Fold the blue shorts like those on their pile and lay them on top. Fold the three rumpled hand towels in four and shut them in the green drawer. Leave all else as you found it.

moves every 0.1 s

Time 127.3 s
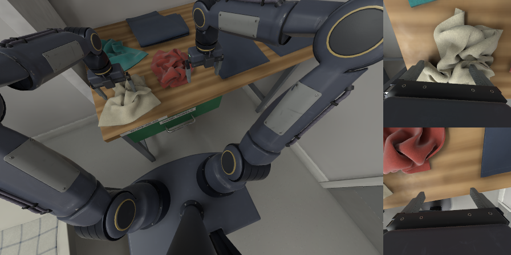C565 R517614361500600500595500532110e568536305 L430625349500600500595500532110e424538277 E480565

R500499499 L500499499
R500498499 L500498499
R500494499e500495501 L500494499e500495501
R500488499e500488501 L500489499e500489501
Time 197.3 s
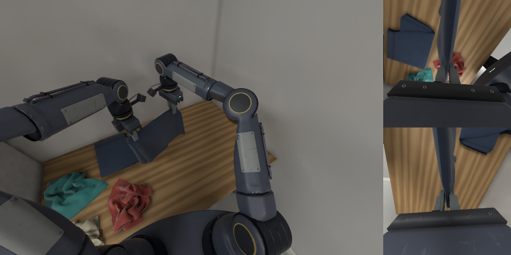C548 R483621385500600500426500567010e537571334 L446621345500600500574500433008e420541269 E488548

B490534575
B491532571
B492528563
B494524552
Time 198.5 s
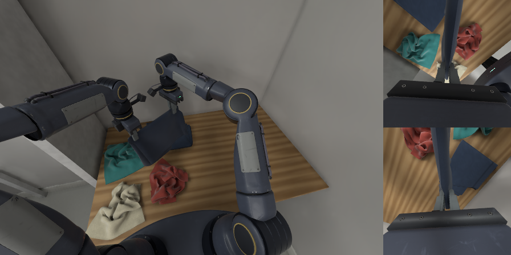C548 R483620385500600500426500567010e541571334 L446621345500600500574500433008e422541272 E488548

hold
hold
hold
hold
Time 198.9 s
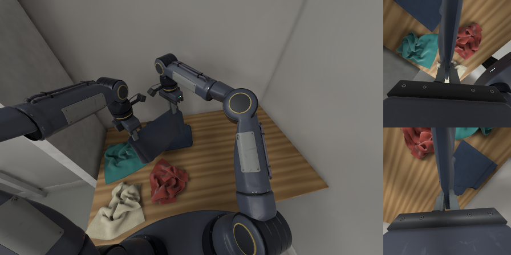C548 R483620385500600500426500567010e541571334 L446621345500600500574500433008e422541272 E488548

hold
hold
hold
hold
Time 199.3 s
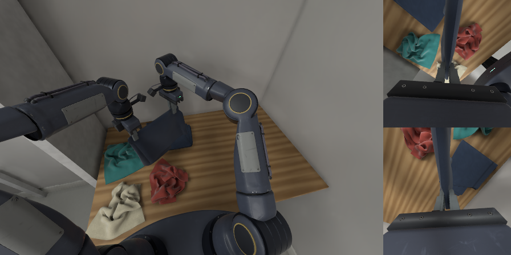C548 R483620385500600500426500567010e541571334 L446621345500600500574500433008e422541272 E488548

hold
hold
hold
hold
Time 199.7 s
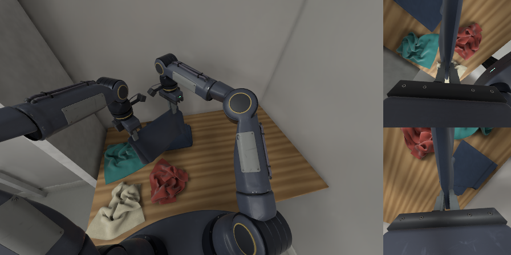C548 R483620385500600500426500567010e541571334 L446621345500600500574500433008e422541272 E488548

hold
hold
hold
hold
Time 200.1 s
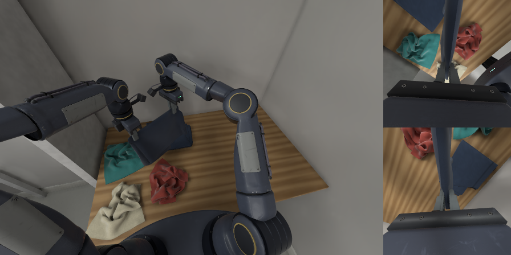C548 R483620385500600500426500567010e541571334 L446621345500600500574500433008e422541272 E488548

hold
hold
hold
hold
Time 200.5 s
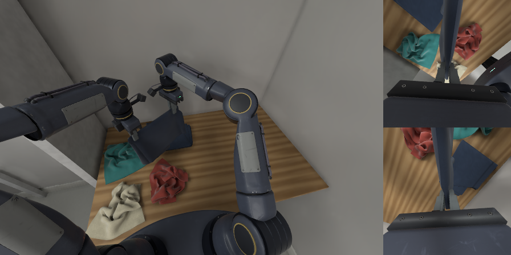C548 R483620385500600500426500567010e541571334 L446621345500600500574500433008e422541272 E488548

hold
hold
hold
hold
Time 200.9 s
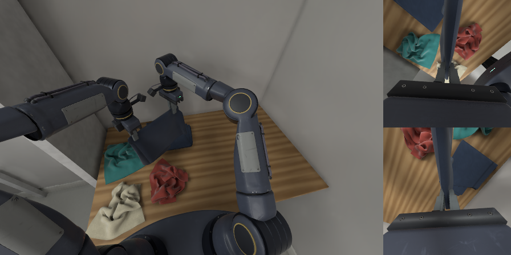C548 R483620385500600500426500567010e541571334 L446621345500600500574500433008e422541272 E488548

hold
hold
hold
hold
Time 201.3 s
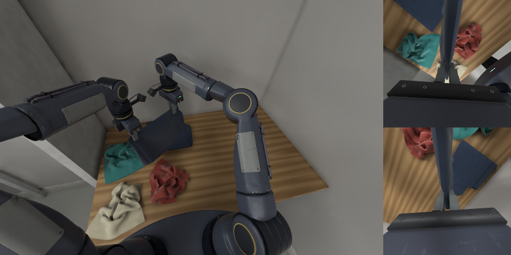C548 R483620385500600500426500567010e541571334 L446621345500600500574500433008e422541272 E488548

hold
hold
hold
hold
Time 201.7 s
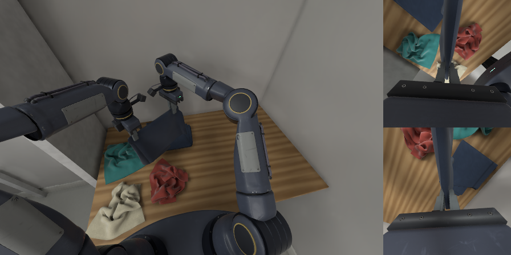C548 R483620385500600500426500567010e541571334 L446621345500600500574500433008e422541272 E488548

hold
hold
hold
hold
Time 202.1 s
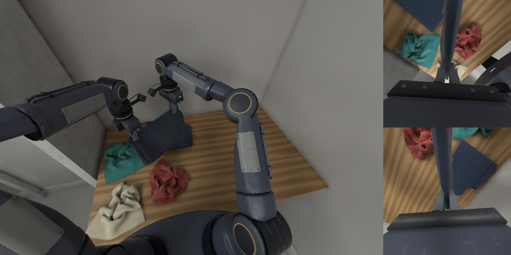C548 R483620385500600500426500567010e541571334 L446621345500600500574500433008e422541272 E488548

hold
hold
hold
hold
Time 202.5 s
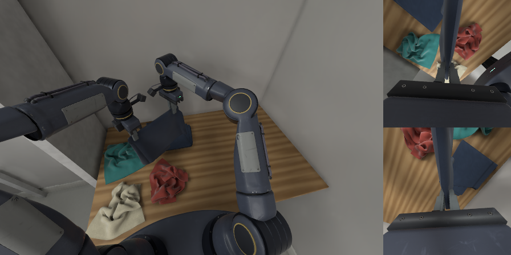C548 R483620385500600500426500567010e541571334 L446621345500600500574500433008e422541272 E488548

hold
hold
hold
hold
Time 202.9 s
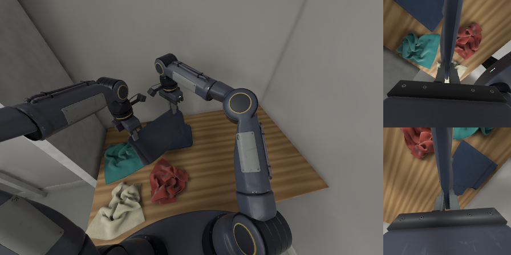C548 R483620385500600500426500567010e541571334 L446621345500600500574500433008e422541272 E488548

hold
L500499500
R502499502501502501500 L499499506501502501500
R503499507503504502500 L497499513502504502500
R504499513504507503500 L495499523504507504500
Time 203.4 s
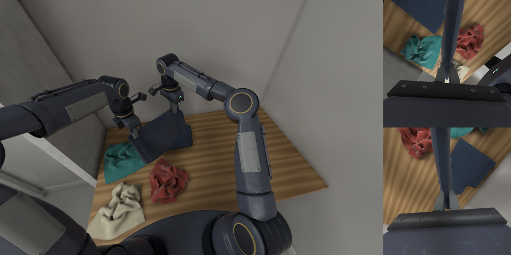C548 R483620387499600502428498569010e542571334 L445621348499600502572502431008e422542275 E488548

R504499517505509505500 L493499529506508505500
R505499518506510505500 L493499533506509505500
R506499519507510505500 L493499534506510505500
R505498519506510505500 L493499534506510505500
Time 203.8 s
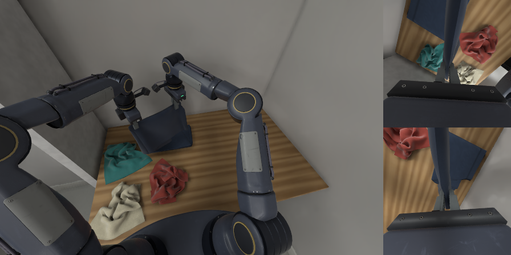C548 R485621396493599511440486579010e545571334 L442621363492599511560513421008e424545282 E488548

R505498519506509505500 L493499533507510505500
R505498519507509505500 L494499533507509505500
R505498520508509505500 L495500534508509505500
R505499520509508505500 L496500534509508505500
